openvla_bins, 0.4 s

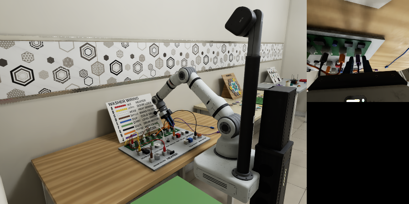R 144 172 1486, 51 86 -10, 54 -22 82, 26. Base. Camera 1415, -3 -97 -25

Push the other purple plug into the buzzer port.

122 107 125 131 121 130 60 128 128 128
